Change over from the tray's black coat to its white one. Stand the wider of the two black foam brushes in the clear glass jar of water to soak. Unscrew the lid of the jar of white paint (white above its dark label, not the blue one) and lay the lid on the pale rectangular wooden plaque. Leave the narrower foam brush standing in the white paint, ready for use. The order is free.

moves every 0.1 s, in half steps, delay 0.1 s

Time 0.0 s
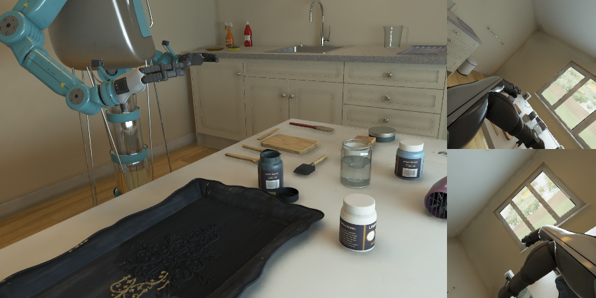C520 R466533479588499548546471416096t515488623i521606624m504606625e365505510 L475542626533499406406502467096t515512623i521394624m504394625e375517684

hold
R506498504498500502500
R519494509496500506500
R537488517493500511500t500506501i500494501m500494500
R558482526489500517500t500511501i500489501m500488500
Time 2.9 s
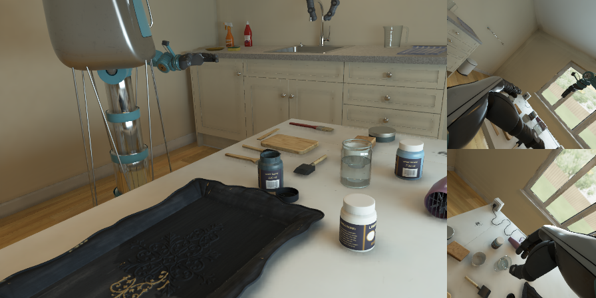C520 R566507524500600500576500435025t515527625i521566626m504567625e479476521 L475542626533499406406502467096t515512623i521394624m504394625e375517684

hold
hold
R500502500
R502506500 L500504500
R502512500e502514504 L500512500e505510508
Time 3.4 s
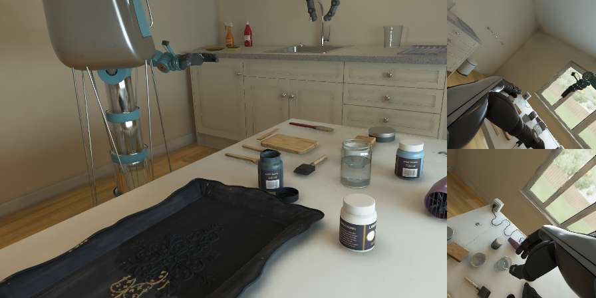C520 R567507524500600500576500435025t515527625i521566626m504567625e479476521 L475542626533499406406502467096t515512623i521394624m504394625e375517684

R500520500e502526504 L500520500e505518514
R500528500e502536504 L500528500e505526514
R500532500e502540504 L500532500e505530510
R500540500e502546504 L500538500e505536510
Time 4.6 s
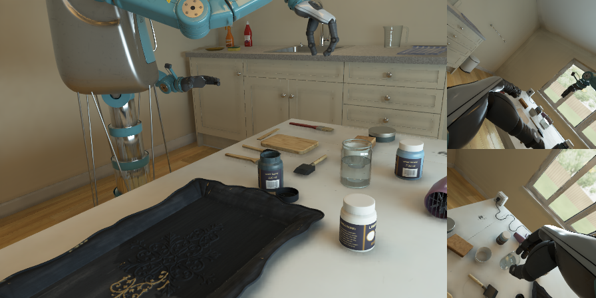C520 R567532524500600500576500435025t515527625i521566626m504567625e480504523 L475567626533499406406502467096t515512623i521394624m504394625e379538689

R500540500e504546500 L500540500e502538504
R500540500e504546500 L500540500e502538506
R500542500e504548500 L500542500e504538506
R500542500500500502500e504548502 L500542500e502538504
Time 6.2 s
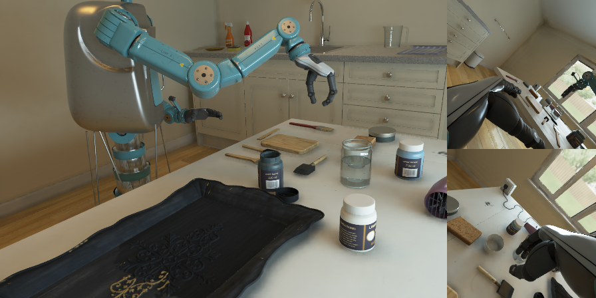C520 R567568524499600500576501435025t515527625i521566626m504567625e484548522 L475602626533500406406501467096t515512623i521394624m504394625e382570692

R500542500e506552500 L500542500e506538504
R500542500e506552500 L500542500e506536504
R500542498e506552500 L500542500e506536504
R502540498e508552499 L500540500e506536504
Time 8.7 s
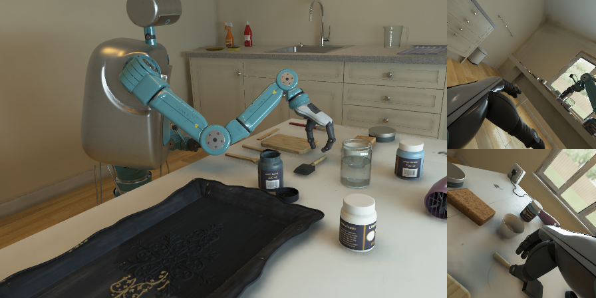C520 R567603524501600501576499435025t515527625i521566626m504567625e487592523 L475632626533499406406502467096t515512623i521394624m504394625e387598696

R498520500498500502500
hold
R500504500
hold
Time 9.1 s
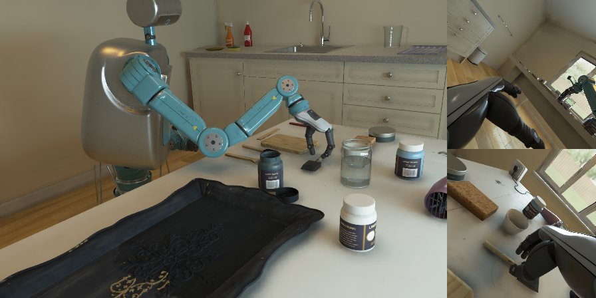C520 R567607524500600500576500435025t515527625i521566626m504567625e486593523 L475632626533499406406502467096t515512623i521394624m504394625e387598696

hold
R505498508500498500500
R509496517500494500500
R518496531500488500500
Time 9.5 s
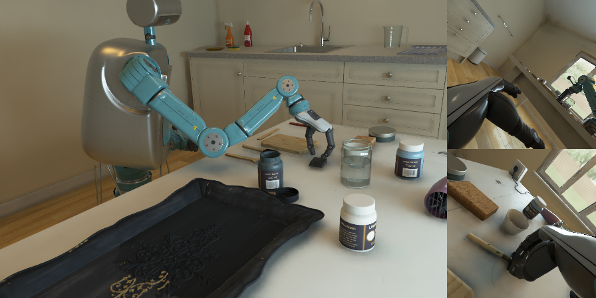C520 R567607525500600500577500436025t515527625i521566626m504567625e487593524 L475632626533499406406502467096t515512623i521394624m504394625e387598696

R525496540500482500500
R530498548500480500500
R528500546500480500500
R521502537500484500500
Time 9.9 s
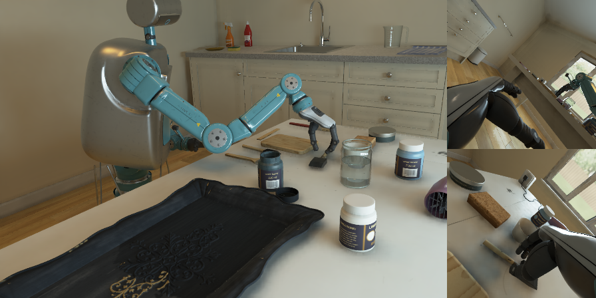C520 R572606532500600500583500444025t515527625i521566626m504567625e489591527 L475632626533499406406502467096t515512623i521394624m504394625e387598696

R514502523500490498500
R507502510
R502502504
hold
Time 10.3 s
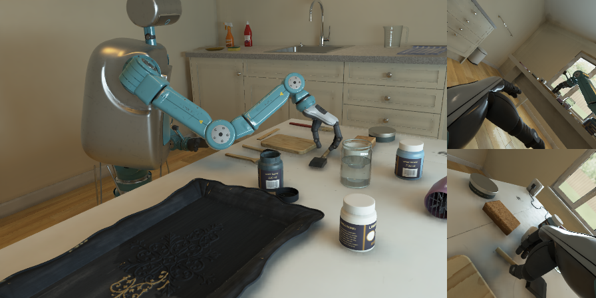C520 R575606538501600499587499451025t515527625i521566626m504567625e491589529 L475632626533499406406502467096t515512623i521394624m504394625e387598696

hold
hold
R502504500
R506508500500502500500
R504512500
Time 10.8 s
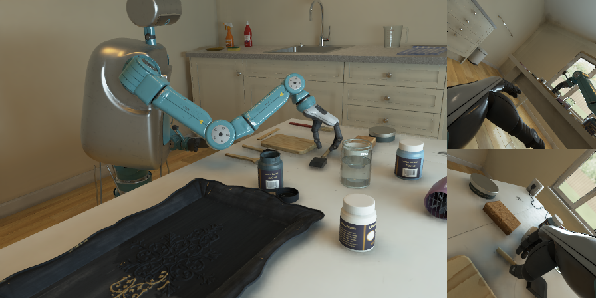C520 R576607538501600500587499451025t515527625i521566626m504567625e491589529 L475632626533499406406502467096t515512623i521394624m504394625e387598696

R502512502
R500512500
R500512500
R500512500
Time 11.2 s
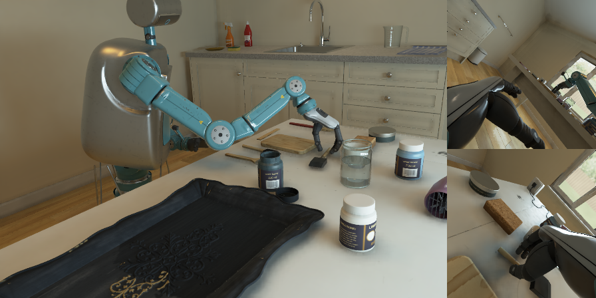C520 R576610538501600500587499450025t515527625i521566626m504567625e490590530 L475632626533499406406502467096t515512623i521394624m504394625e387598696

R500512500
R500512500
R500512500
R500512500
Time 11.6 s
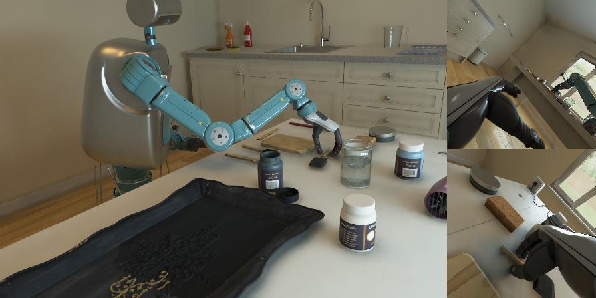C520 R576612538501600500587499450025t515526625i521566626m504567625e490591530 L475632626533499406406502467096t515512623i521394624m504394625e387598696

R500500500
Rt500501500
hold
hold
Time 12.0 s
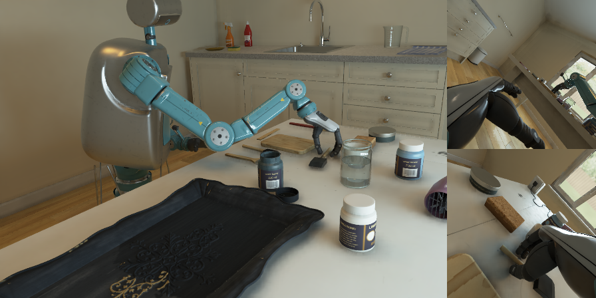C520 R576612538501600500587499450025t515527625i521566626m504567625e490591530 L475632626533499406406502467096t515512623i521394624m504394625e388598696

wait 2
Rt500505500i500495500m500496500
Rt500506500
R500502500i500494500m500495500
Rt500505500i500494500m500495500
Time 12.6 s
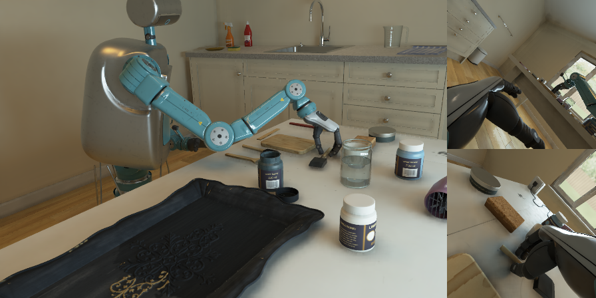C520 R576612538501600500587499450017t515531625i521562626m504564625e490591530 L475632626533499406406502467096t515512623i521394624m504394625e387598696

Rt500505500i500494500m500495500
Rt500506499i500494499m500495500
Rm500495500
Rt500501499i500499499m500495500
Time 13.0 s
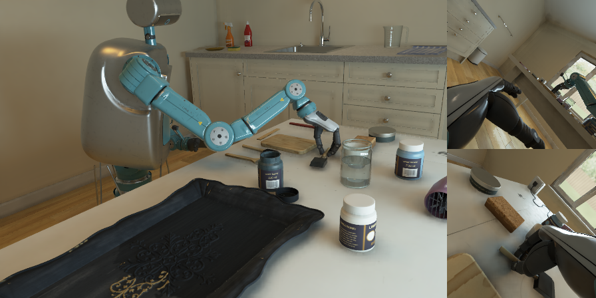C520 R576612538501600500587499450008t515534625i521557626m504558625e490591530 L475632626533499406406502467096t515512623i521394624m504394625e388598696

Rt500505498i500497499m500500499
Rt501509498i499495499m500500499
Rt501511497i499494498m500499499
R500504500m500498499
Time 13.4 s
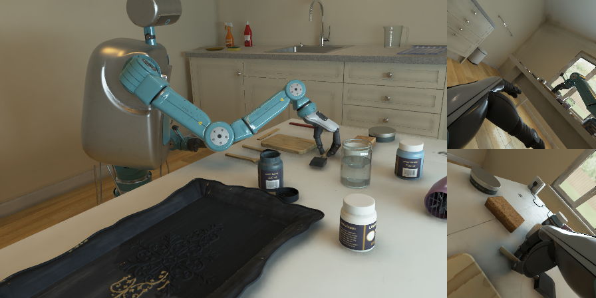C520 R576612538501600500587499450007t515535625i521556626m504558625e490591530 L475632626533499406406502467096t515512623i521394624m504394625e388598696

hold
hold
Rt501509498
hold
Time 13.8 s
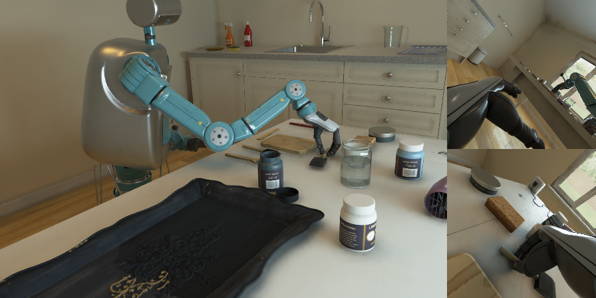C520 R576612538501600500587499450007t515535624i521556625m504558625e490591530 L475632626533499406406502467096t515512623i521394624m504394625e388598696

hold
hold
R500498500
R500490498
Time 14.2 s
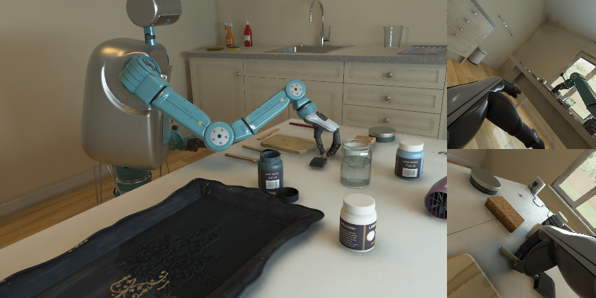C520 R576612538501600500587499450007t515535625i521556625m504558625e490591530 L475632626533499406406502467096t515512623i521394624m504394625e388598696

R502474498502502500500
R504458498506502498500
R506438496512500493500
R507420489517502489500
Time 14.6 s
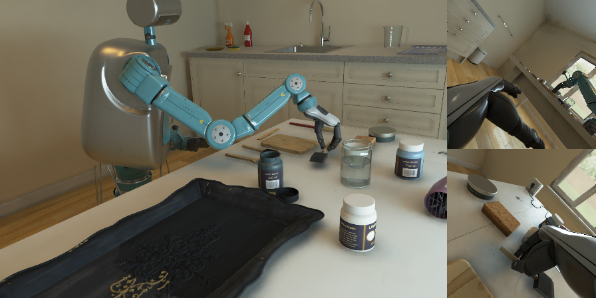C520 R577605538502600503586500450007t515535625i521557625m504558625e491589530 L475632626533499406406502467096t515512623i521394624m504394625e387598696

R511402485525504482500
R515392481532504477500
R518390471534504475500
R521394460534506475500
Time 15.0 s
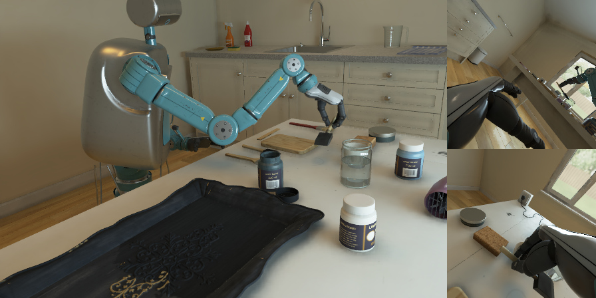C520 R580581534518595525585497447007t515535625i521557625m504558625e495583527 L475632626533499406406502467096t515512623i521394624m504394625e387598696

R526402448532508475500
R529412436530508476500
R528428420530508474500
R523442408534508473500
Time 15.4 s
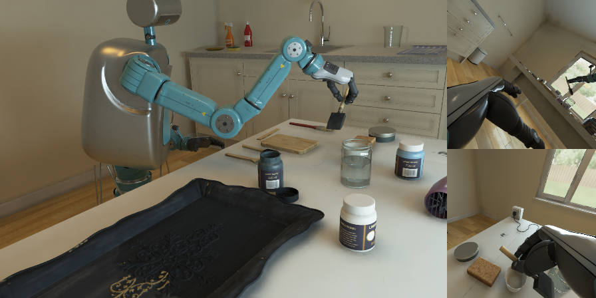C520 R587562521537582544581495442007t515535625i521557625m504558625e498576522 L475632626533499406406502467096t515512623i521394624m504394625e388598696

R515460403540506471500
R505474401544504469500
R495486404548506468500
R489492411550506468500
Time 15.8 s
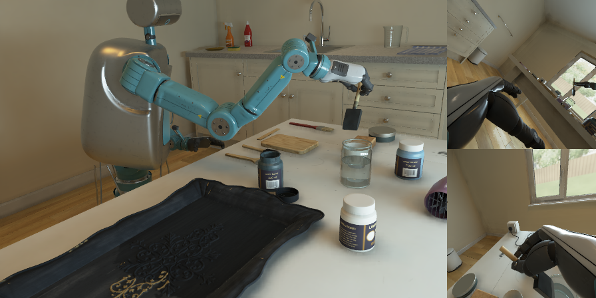C520 R589555504552559562578496438007t515535625i521557625m504558625e497575517 L475632626533499406406502467096t515512623i521394624m504394625e387598696

R486498427544506473500
R486500443536506477500
R489502461525504484500t500508497i500494498m500497499
R492502477517504489500
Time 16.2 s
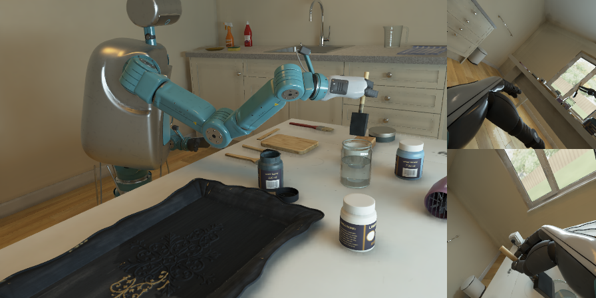C520 R586553489563525573576501434007t515535625i521556625m504558625e493579514 L475632626533499406406502467096t515512623i521394624m504394625e387598696

R497500488
hold
hold
hold
hold
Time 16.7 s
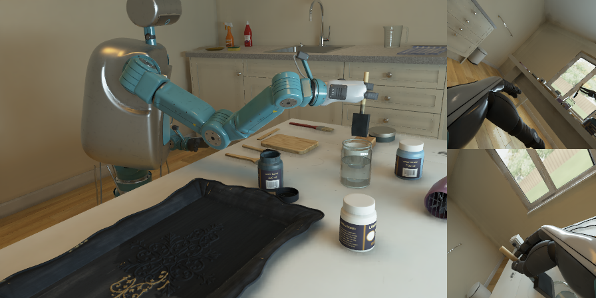C520 R586552488565521573575501433007t515535624i521556625m504557625e493580514 L475632626533499406406502467096t515512623i521394624m504394625e387598696

hold
R500500502
hold
R500502502
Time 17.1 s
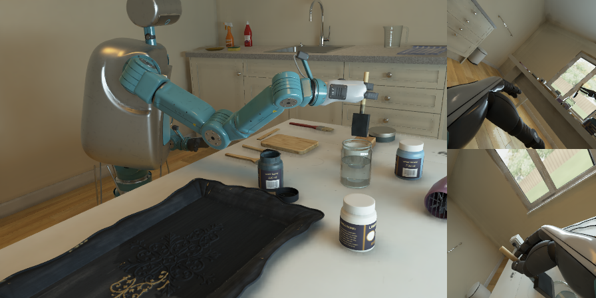C520 R586552488565521573575501433007t515535624i521556625m504557625e493580514 L475632626533499406406502467096t515512623i521394624m504394625e388598696

hold
hold
R500506500
R500514498
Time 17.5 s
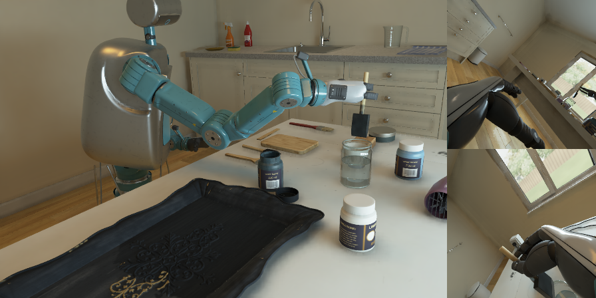C520 R586553488565521573575501433007t515535624i521556625m504557625e493580514 L475632626533499406406502467096t515512623i521394624m504394625e388598696

R498528498500500502500
R496538496500500504500
R496548496500500506500
R498554496499500508500
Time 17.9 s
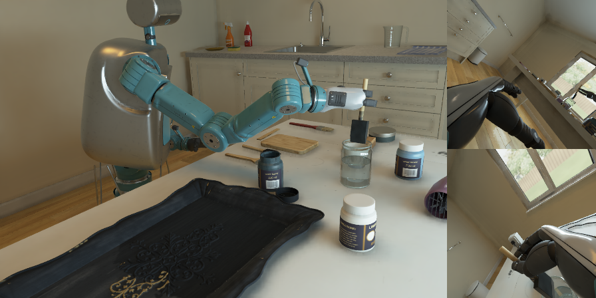C520 R585559487564522573575503434007t515535624i521556625m504557625e491584514 L475632626533499406406502467096t515512623i521394624m504394625e388598696

R500554500495502508500
R502550502491502509500
R504546506489500511500
R504542506489500511500
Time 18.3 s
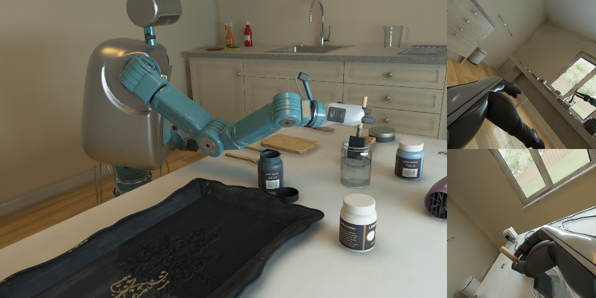C520 R585571488563530572574505433007t515535624i521556625m504557625e488587515 L475632626533499406406502467096t515512623i521394624m504394625e387598696

R504536506489500511500
R504532506489500511500
R504522504492500507500
R502514502494500504500
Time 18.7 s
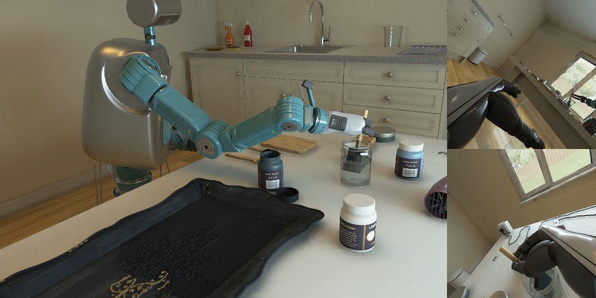C520 R586578489560540569574505432007t515535624i521556625m504557625e487588514 L475632626533499406406502467096t515512623i521394624m504394625e387598696

R500506502
hold
hold
hold
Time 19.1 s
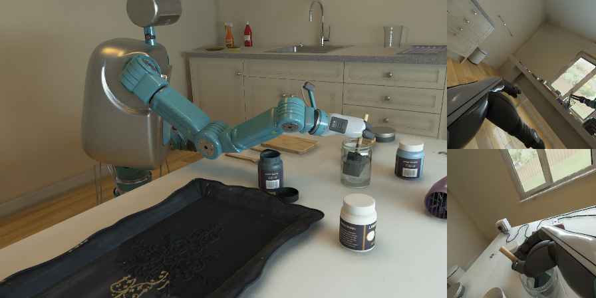C520 R586580489560542568574505432007t515535624i521556625m504557625e487588514 L475632626533499406406502467096t515512623i521394624m504394625e388598696

hold
hold
R500500498
hold
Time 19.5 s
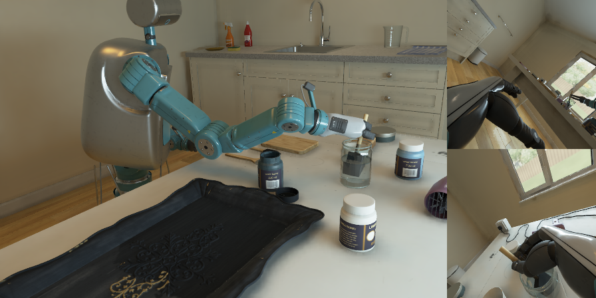C520 R586580489560542568574505432007t515535624i521556625m504557625e487588514 L475632626533499406406502467096t515512623i521394624m504394625e388598696

hold
hold
Rt501504499i500497499m500498499
Rt500501500i500499500m500499500
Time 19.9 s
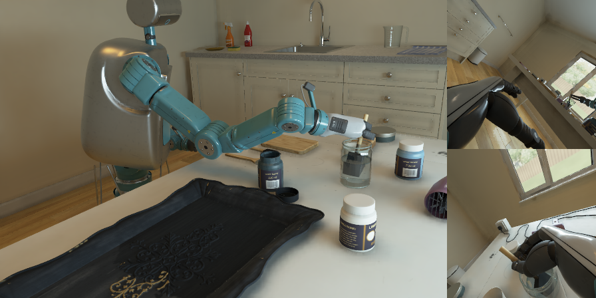C520 R586580489560542568574505432007t515535624i521556625m504557625e487588514 L475632626533499406406502467096t515512623i521394624m504394625e388598696

Rt500499500i500501500m500501500
Rt500499500i500502500m500502500
Rt500498500i500503500m500503500
Rt500497500i500503500m500503500
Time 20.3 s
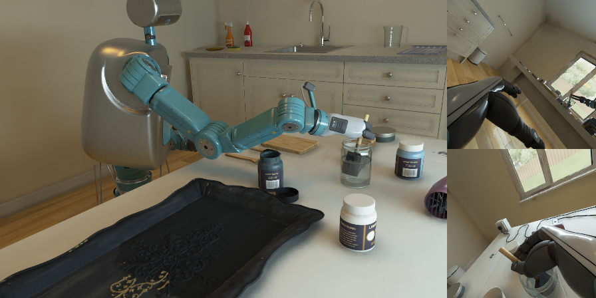C520 R586580489560542568574505432010t515533625i521558626m504559625e487588514 L475632626533499406406502467096t515512623i521394624m504394625e388598696

Rt500492500i500509500m500508500
Rt500491500i500511500m500510500
hold
Ri500504500
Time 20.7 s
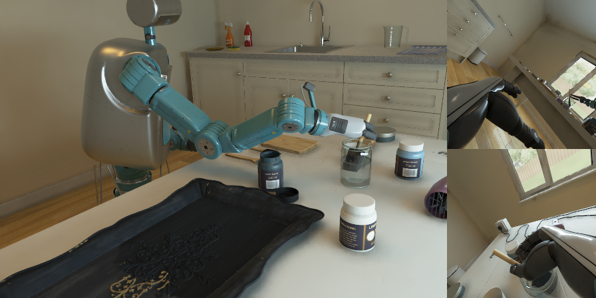C520 R586580489560542568574505432028t515525625i521568626m504568625e487588514 L475632626533499406406502467096t515512623i521394624m504394625e388598696

hold
hold
hold
hold
